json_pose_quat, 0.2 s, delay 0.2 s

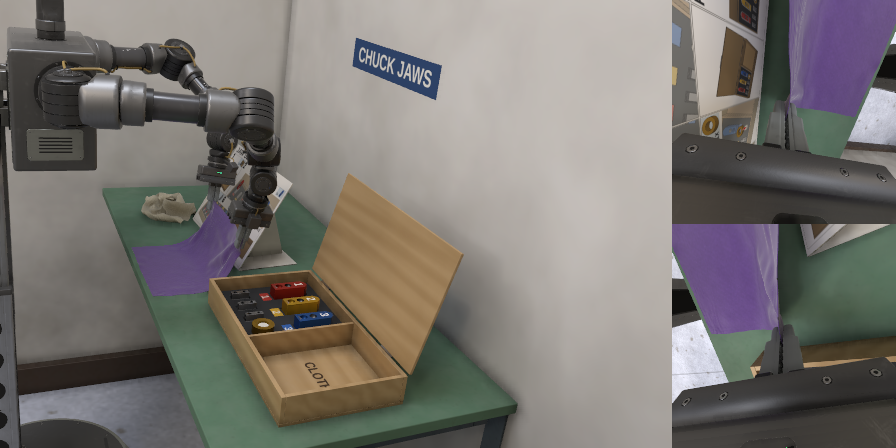R 509 -112 134, -18 21 -96, 98 2 -18, 2. L 505 179 136, -16 -21 -97, -99 -1 17, 2. Base. Camera -34 -1774 880, 42 84 -35, 91 -40 12
{"right": {"position": [0.509, -0.112, 0.134], "rotation": [0.137, -0.700, -0.700, -0.011], "gripper": 0.002}, "left": {"position": [0.505, 0.179, 0.136], "rotation": [0.131, 0.712, -0.690, 0.015], "gripper": 0.002}, "base": [0.000, 0.000, 0.000]}

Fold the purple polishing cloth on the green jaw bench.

{"right": {"position": [0.482, -0.108, 0.134], "rotation": [0.102, -0.701, -0.706, -0.031], "gripper": 0.000}, "left": {"position": [0.478, 0.183, 0.135], "rotation": [0.095, 0.712, -0.695, 0.034], "gripper": 0.000}, "base": [0.000, 0.000, 0.001]}
